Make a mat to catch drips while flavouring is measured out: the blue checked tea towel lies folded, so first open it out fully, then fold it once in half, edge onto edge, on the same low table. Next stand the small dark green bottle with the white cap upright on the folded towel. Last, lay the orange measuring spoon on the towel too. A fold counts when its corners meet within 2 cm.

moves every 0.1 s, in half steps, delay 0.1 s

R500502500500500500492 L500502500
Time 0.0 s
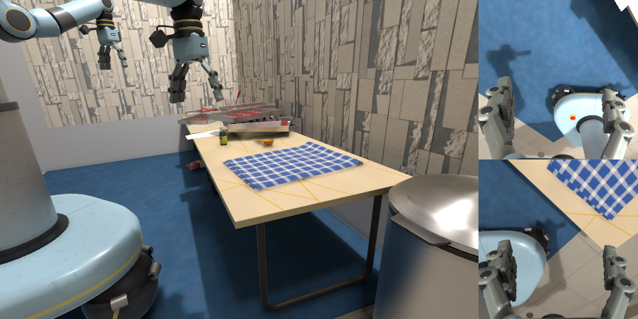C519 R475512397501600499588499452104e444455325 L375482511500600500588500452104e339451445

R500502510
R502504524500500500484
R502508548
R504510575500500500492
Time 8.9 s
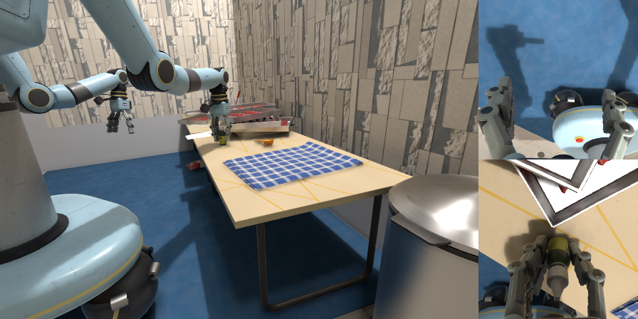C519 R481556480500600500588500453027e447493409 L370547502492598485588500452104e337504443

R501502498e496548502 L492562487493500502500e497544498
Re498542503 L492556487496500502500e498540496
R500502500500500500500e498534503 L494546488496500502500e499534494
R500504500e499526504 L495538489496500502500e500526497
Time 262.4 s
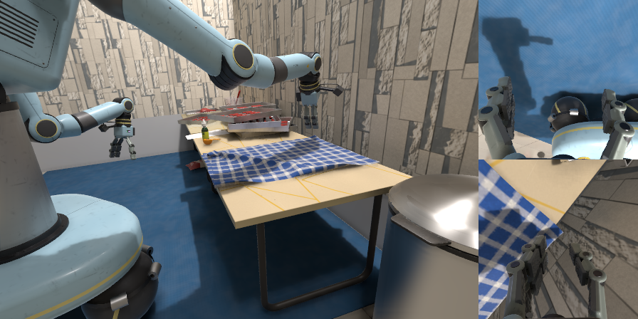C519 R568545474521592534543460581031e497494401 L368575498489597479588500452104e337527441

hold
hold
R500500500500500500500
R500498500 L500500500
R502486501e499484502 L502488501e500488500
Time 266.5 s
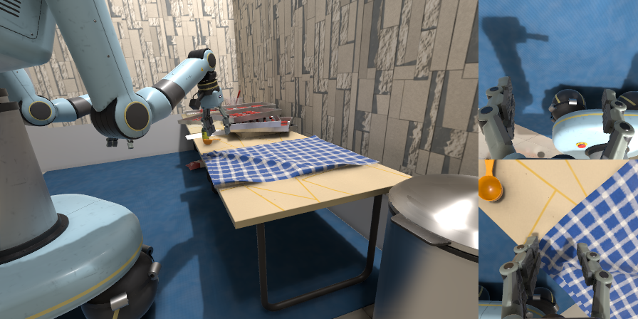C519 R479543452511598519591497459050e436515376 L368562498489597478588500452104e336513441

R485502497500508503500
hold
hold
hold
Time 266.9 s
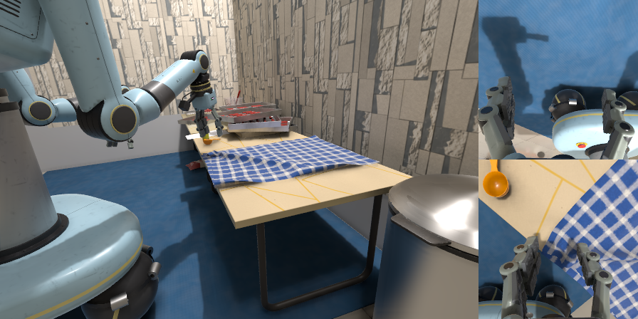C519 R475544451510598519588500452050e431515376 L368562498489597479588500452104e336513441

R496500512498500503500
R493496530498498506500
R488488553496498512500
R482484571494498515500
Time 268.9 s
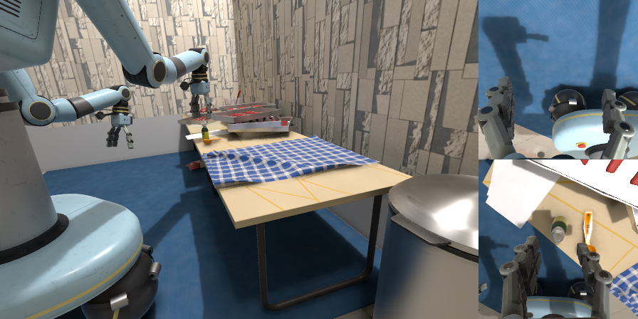C519 R459536504495600505588507453050e436490427 L368562498489597479588500452104e336513441

R500550510495500494500
R500560510495500494494
R504564505
R502558501500500497477
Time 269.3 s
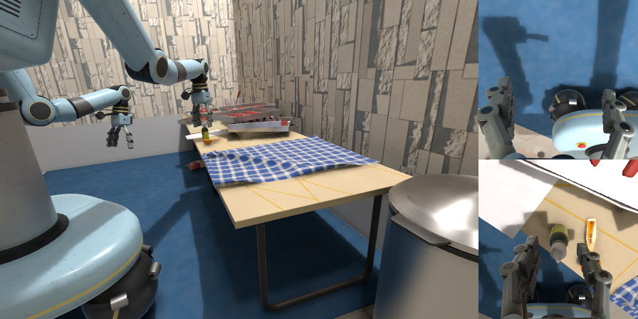C519 R460547506499600500588501452048e437487429 L368562498489597479588500452104e336513441

R500544500
R502530501501500498500
R502516501
hold
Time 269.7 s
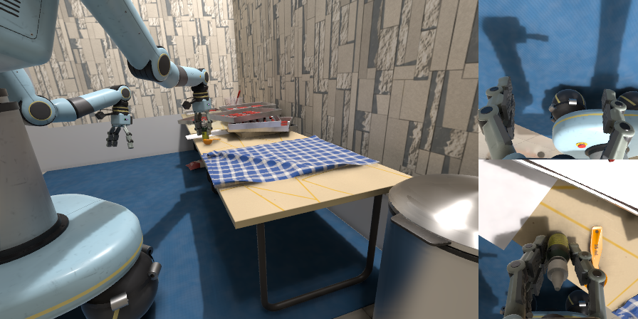C519 R460555506500600500588500453029e439486430 L368562498489597479588500452104e336513441

hold
R498504499500500500490
R500504500500500500490
R500504500500500500490
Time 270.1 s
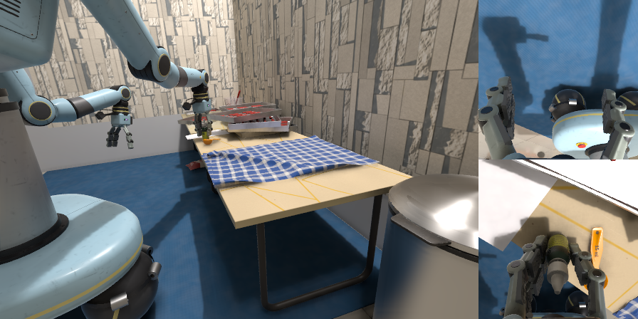C519 R460556506500600501588500453028e439486430 L368562498489597479588500452104e336513441

hold
hold
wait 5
R501494498
R501482496
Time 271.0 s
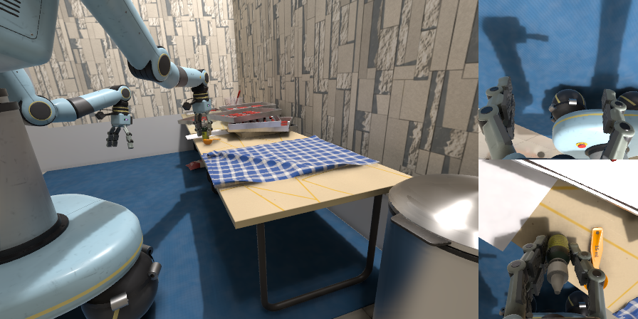C519 R460556506500600500588500453028e439486430 L368562498489597479588500452104e336513441

R505464486
R511458471
R521464444
R531476421
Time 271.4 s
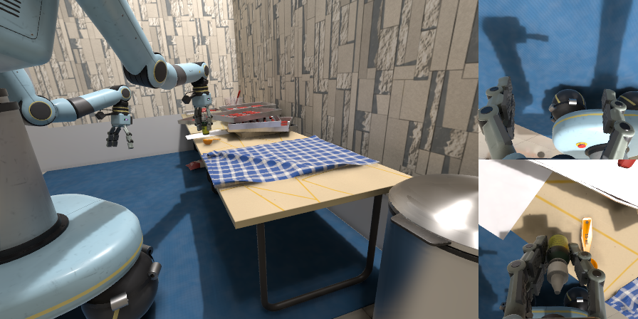C519 R462548502500600501588500453028e437490427 L368562498489597478588499452104e336513441

R540486405
R547490403
R559494407
R570498415
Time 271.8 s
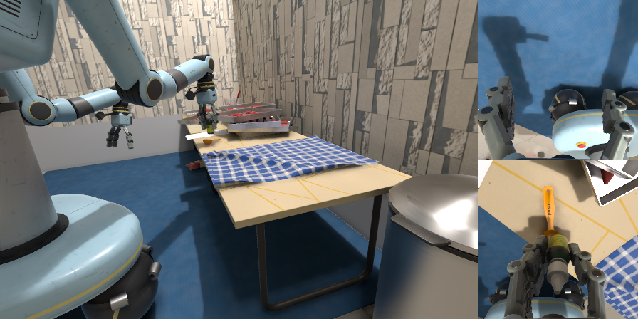C519 R470544483500600502588501452028e436501413 L368562498489597478588499452104e336513441

R576500420
R581500423
R583500427
R587502432
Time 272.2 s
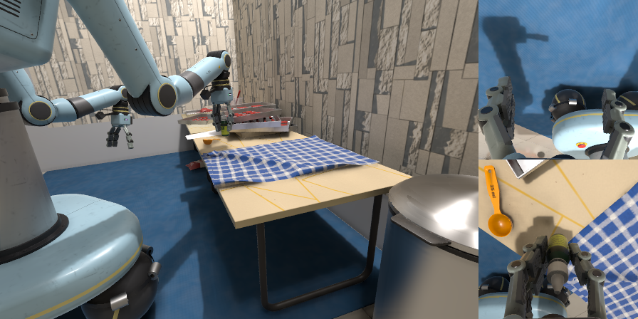C519 R487544466500600501588500452028e448507400 L368562498489597478588499452104e336513441

R592504439
R596504444
R596504447498500499500
R598506448
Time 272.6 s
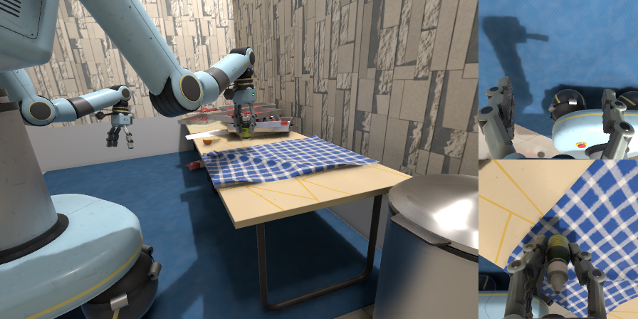C519 R507544453500600500588500452028e465506388 L368562498489597478588499452104e336513441

R597506449
R597506449
R598506448
R595506448
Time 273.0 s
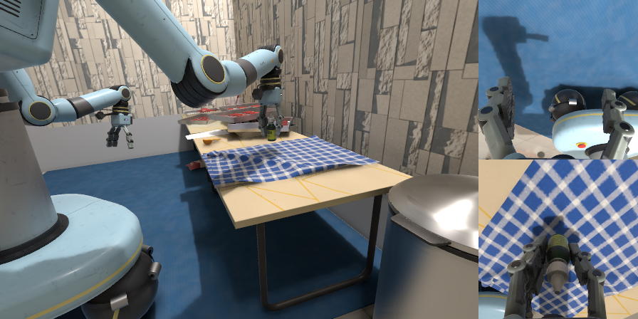C519 R527545443500600500588500452028e480500379 L368562498489597479588499452104e336513441

R590510452
R581518458
R562528466
R544532478
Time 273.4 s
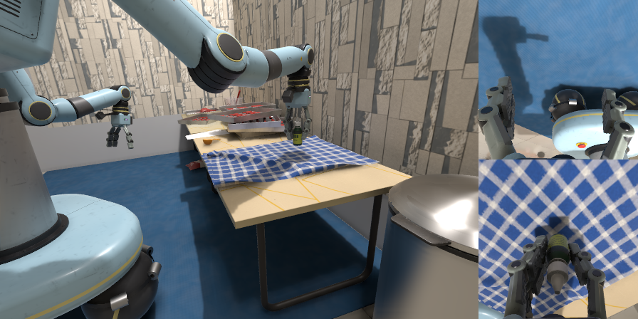C519 R546548433500600500588500452028e490493375 L368562498489597479588500452104e336513441

R525532486
R512526494
R503520500
R499512502
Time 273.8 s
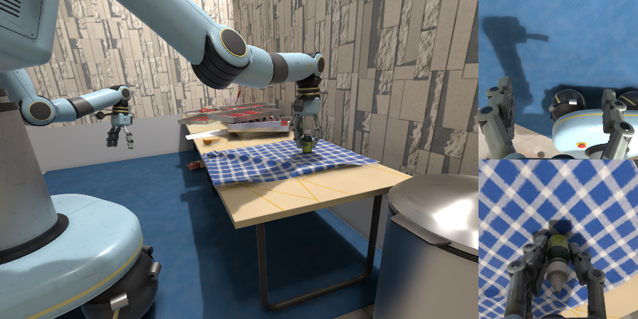C519 R551554430500600500588500452028e492491377 L368562498489597479588500452104e336513441

hold
R500502500
R500502500
hold
R500502500500500500507
hold
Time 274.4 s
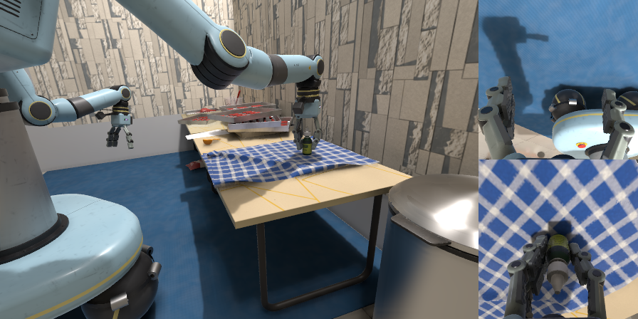C519 R551555430500600500588499452028e492491377 L368562498489597479588500452104e336513441

R500502500500500500510
R500502500500500500504
R500502500500500500508
hold
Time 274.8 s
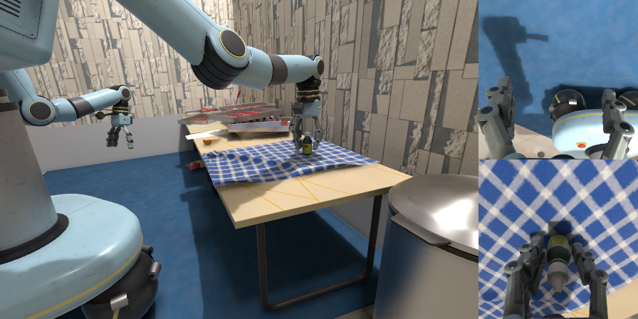C519 R551555430500600500588499452035e492491377 L368562498489597479588500452104e336513441

hold
hold
R500502500502500501509
hold
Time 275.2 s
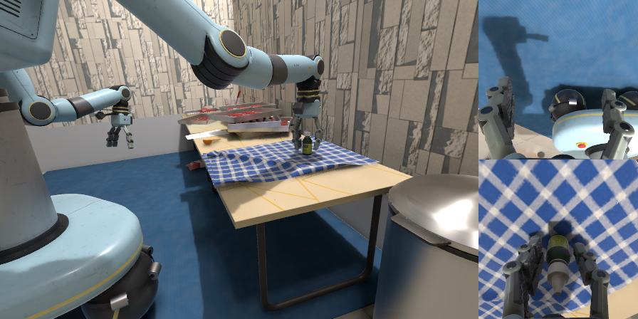C519 R551555430500600500588499452042e492491377 L368562498489597479588500452104e336513441

R500502500500500500500
hold
R498500499
R498492499
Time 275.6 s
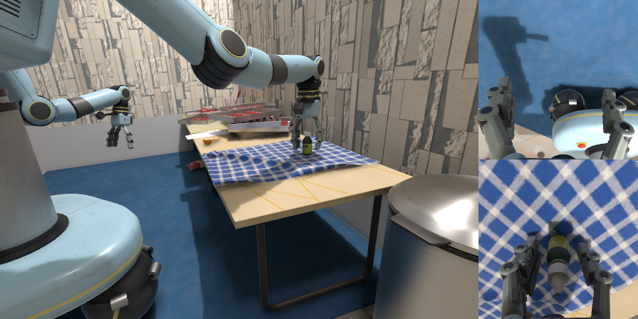C519 R551555430500600500588500452051e492491377 L368562498489597479588500452104e336513441

R501480498500500500505
R501460498
R498442496500500500506
R495426494
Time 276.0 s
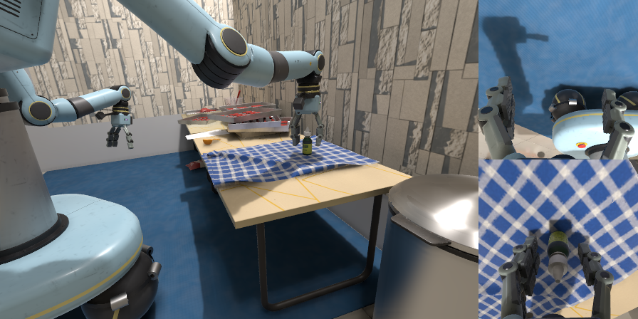C519 R551550430500600500588500452056e493490376 L368562498489597478588500452104e336513441

R495420489
R495434489
R496456492
R498480496
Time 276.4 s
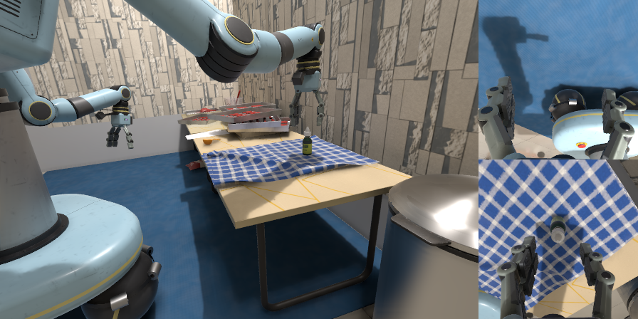C519 R550534429501600500588500452057e496488370 L368562498489597479588499452104e336513441

R498494499
hold
hold
R487502508
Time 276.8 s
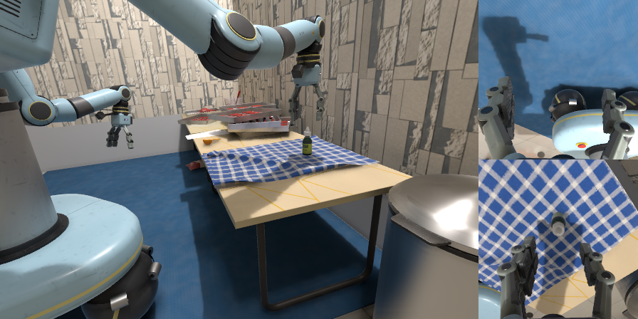C519 R550532428500600500588500452057e497487369 L368562498489597479588500452104e336513441

R473504517
R450506530502500501500
R432508542502500501503
R419508550503500502500
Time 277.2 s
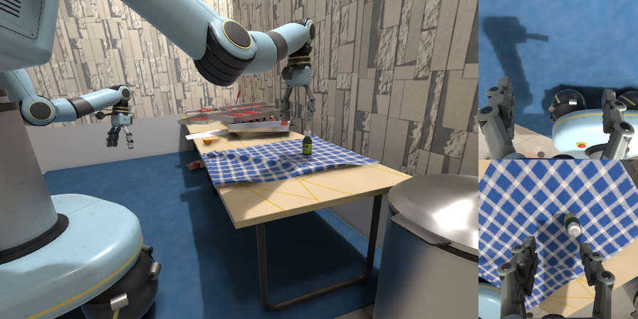C519 R542532433500600501588501452057e495489370 L368562498489597479588500452104e336513441

R415508552503500502500
R414510553503500502500
R414510553503500502500
R414510553503500502500
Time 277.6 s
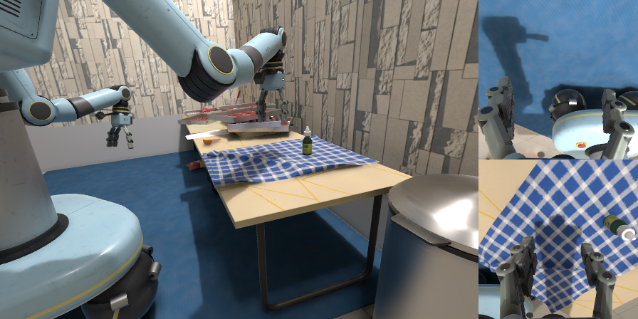C519 R524534444499600503588502452060e485497376 L368562498489597479588500452104e336513441

R414508553503500502500
R415508554503500502503
R415510554503500502503
R415514554
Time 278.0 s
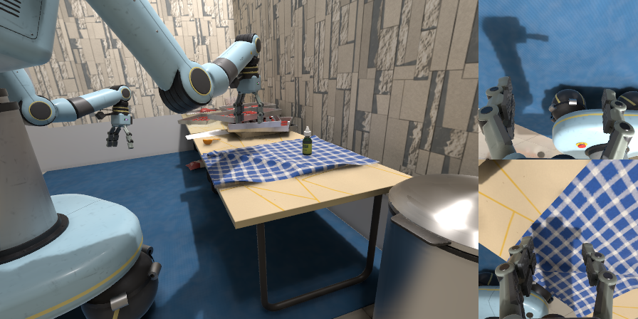C519 R508535454498600505588504452062e472504386 L368562498489597479588500452104e336513441

R417516556500500503500
R420518558
R421520561499500502500
R421522561
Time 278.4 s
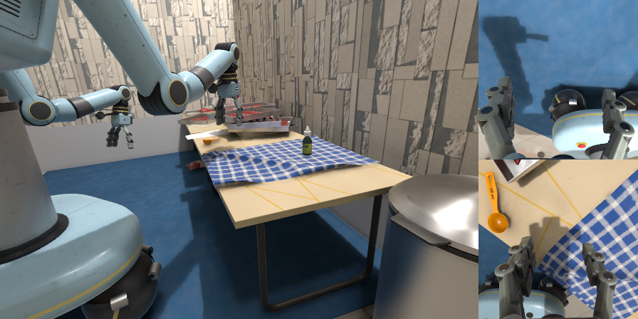C519 R488539467496600505588506452063e455507397 L368562498489597479588500452104e336513441

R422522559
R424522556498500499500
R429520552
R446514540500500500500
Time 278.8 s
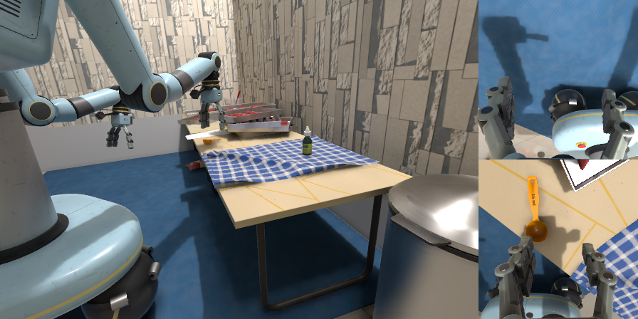C519 R471544480497600503588505452063e440505407 L368562498489597479588500452104e336513441

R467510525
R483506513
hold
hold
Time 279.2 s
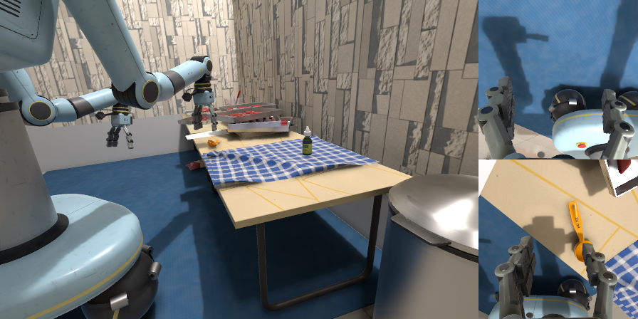C519 R465545485497600503588505452063e434502412 L368562498489597479588500452104e336513441

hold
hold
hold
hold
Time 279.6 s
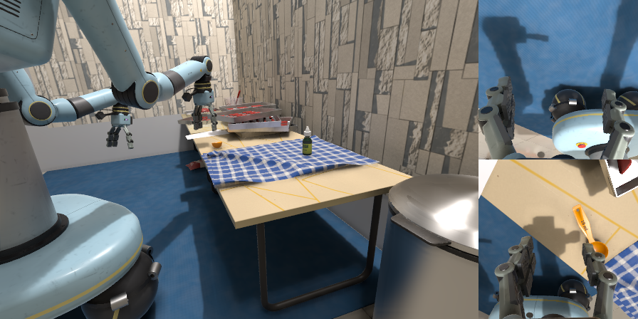C519 R465545485497600504588505452063e434502412 L368562498489597479588500452104e336513441

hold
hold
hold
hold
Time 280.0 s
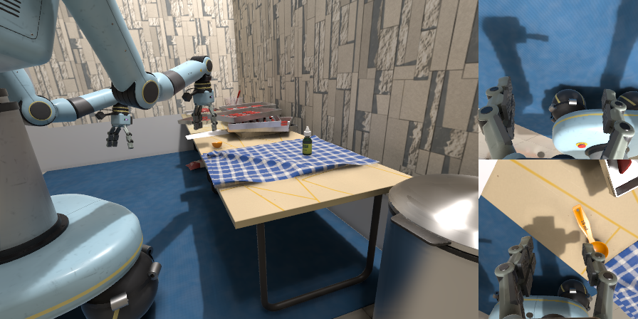C519 R465545485496600504588505452063e434503412 L368562498489597479588500452104e336513441

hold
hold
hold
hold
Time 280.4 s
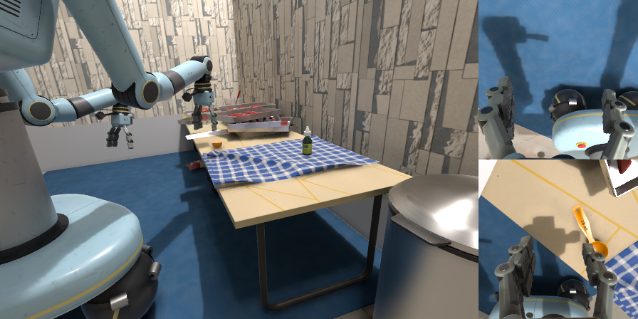C519 R465545485497600504588505452063e434503412 L368562498489597479588500452104e336513441

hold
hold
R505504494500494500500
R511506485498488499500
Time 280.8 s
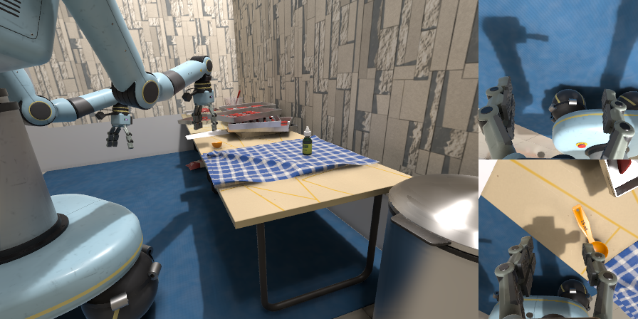C519 R465545484496600504588505453063e434503412 L368562498489597479588500452104e336513441

R517510473497478498500
R524514463498470496500
R529518457498464496500
R530518455498462496500
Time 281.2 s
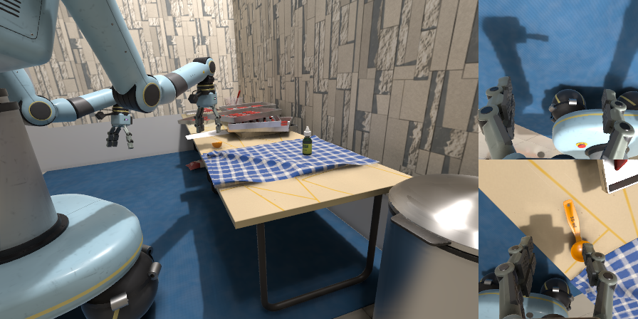C519 R469547478498600502595503469063e435505408 L368562498489597478588500452104e336513441

R530522460498466496500
R525528466498472496495
R515538479500482497500
R507544488500490500479
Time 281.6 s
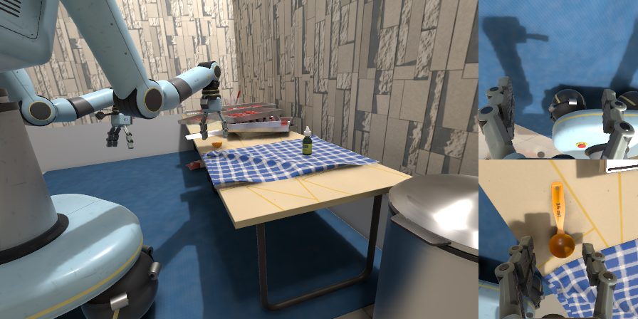C519 R475552470500600500600500492061e439508401 L368562498489597478588500452104e336513441

R504542495
R501532498
R500518500
hold
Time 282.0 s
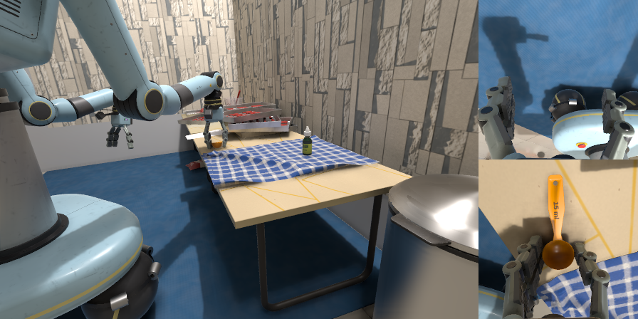C519 R476560469500600500600500495042e440509399 L368562498489597479588500452104e336513441

hold
R500502500501500498495
hold
hold
hold
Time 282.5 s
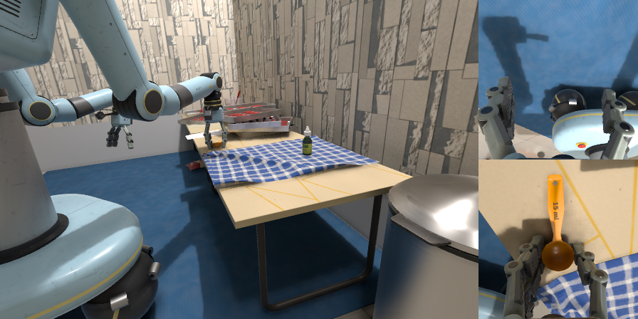C519 R476560469500600500600500495037e439509399 L368562498489597479588500452104e336513441

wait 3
R500504500500500500497
hold
R500502500
hold
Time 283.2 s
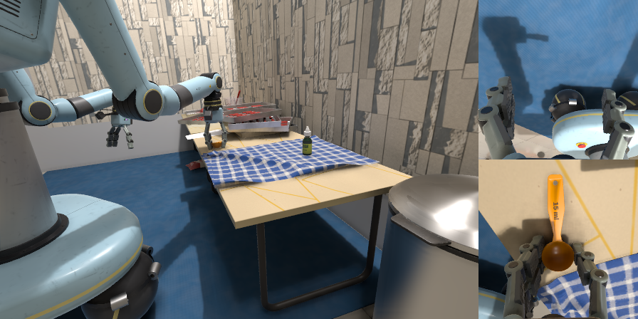C519 R476560469500600500600500495036e439509399 L368562498489597479588500452104e336513441

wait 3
R500494500
R501484498
R508470493500502500500
R516462485500506500500
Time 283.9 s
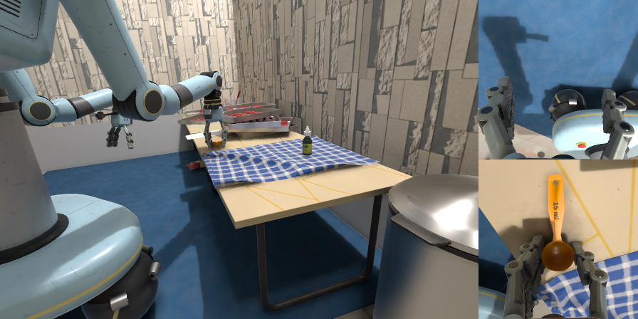C519 R476559469500600500600500495036e439509399 L368562498489597479588500452104e336513441

R533462469500512500500
R549468454499518502500
R561478443499522502500
R571486441500526500500
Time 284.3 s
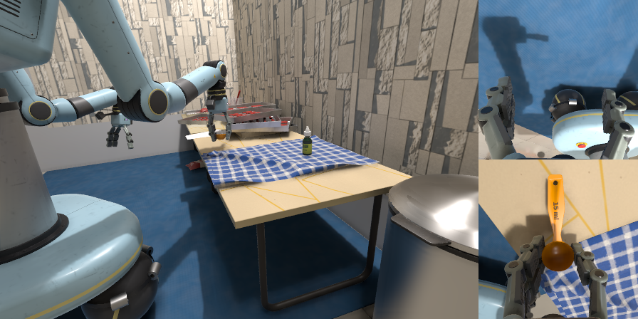C519 R482551463500600500599500486036e445510395 L368562498489597478588499452104e336513441

R578494441500526500500
R583502444500524500500
R585508448497524500500
R584512450497524500500
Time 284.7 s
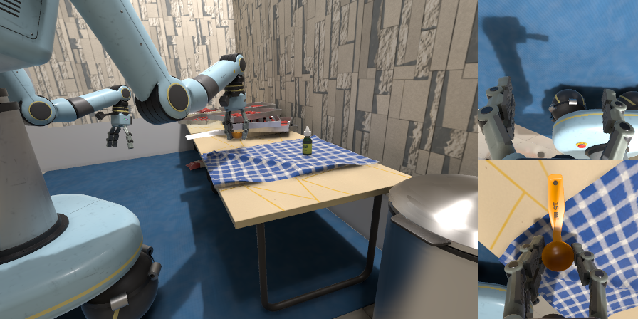C519 R496548453500600501596500471036e461509383 L368562498489597478588499452104e336513441

R578516455500522500500
R566524461501516498500
R547530473501510498500
R530534483
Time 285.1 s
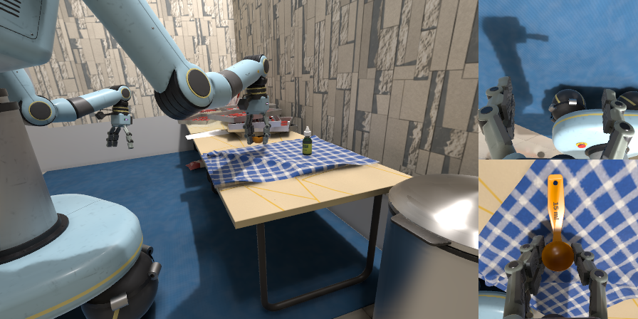C519 R515552442500600500589500454036e473505375 L368562498489597479588499452104e336513441

R516532492
R505526496
R500518500500500500500
R500510500
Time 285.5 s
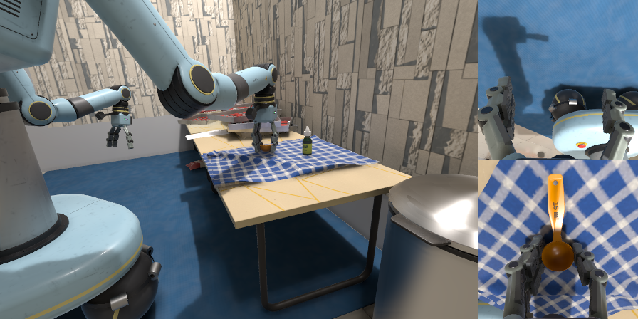C519 R519558439500600500588500452036e475505373 L368562498489597479588500452104e336513441

hold
R500502500
hold
hold
R500502500500500500505
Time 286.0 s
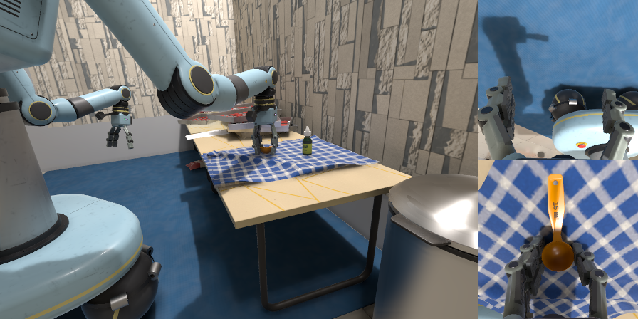C519 R519559439500600500588500452036e475505374 L368562498489597479588500452104e336513441

hold
hold
R500500500
R500500500500500500506
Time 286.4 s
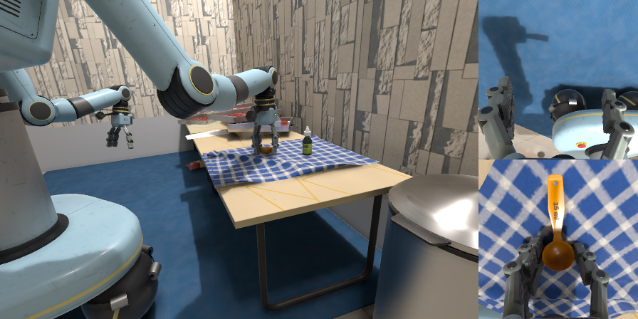C519 R519559439500600500588500452041e475505374 L368562498489597479588500452104e336513441

hold
hold
hold
R500502500500500500507
hold
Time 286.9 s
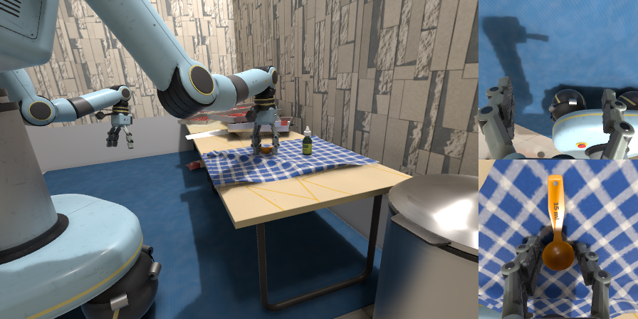C519 R519559439500600500588500452047e475505374 L368562498489597479588500452104e336513441

hold
hold
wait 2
R500498500
R500490500500500500503
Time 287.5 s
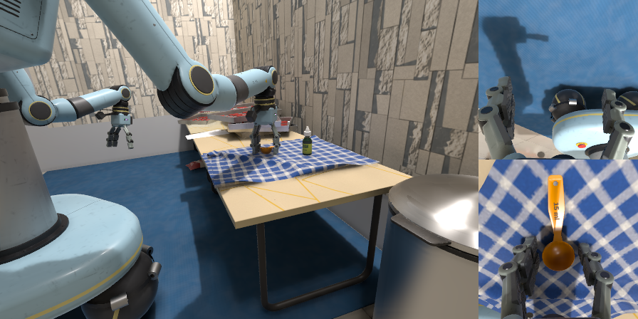C519 R519559439500600500588500452054e475505374 L368562498489597479588500452104e336513441

R498478499501500498507
R498462499
R495450496503500500509
R487440491508500496500
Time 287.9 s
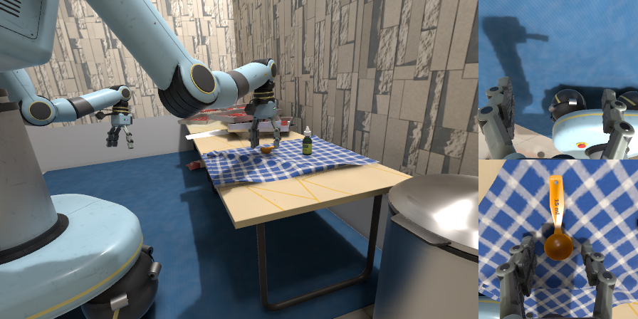C519 R519553439501600501588500452063e476504372 L368562498489597478588500452104e336513441

R475436479516500492512
R461434472524500488500
R453432466528500486507
R450432463529500484500
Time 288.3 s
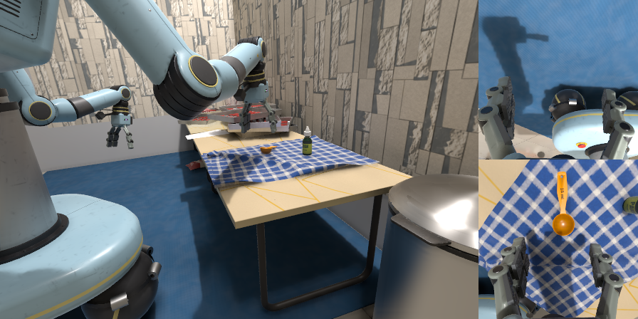C519 R513538435509599514588499452080e478503359 L368562498489597478588499452104e336513441

R452436467528500486500
R461452476522500491500
R473470485514498495500
R488488493
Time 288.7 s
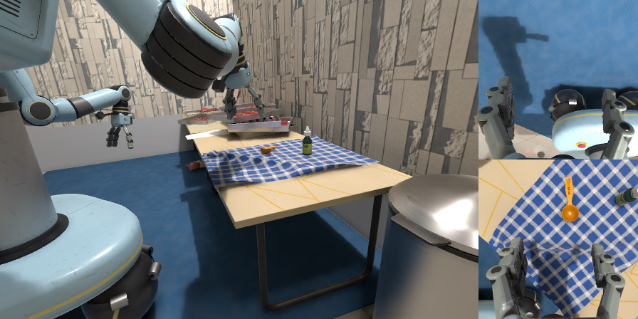C519 R505526429518593531588499452083e485492335 L368562498489597478588499453104e336513441

hold
R500502500502500501500
hold
hold
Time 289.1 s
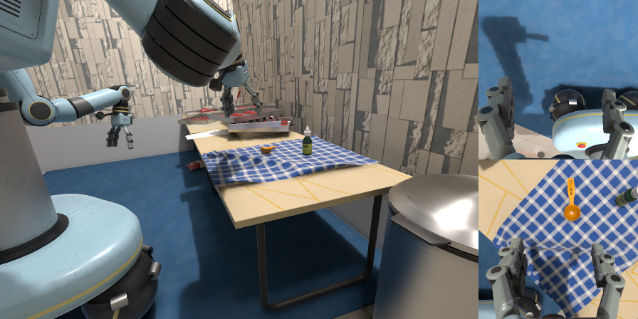C519 R504525428518593533588500452083e487488332 L368562498489597479588500452104e336513441

hold
hold
hold
hold
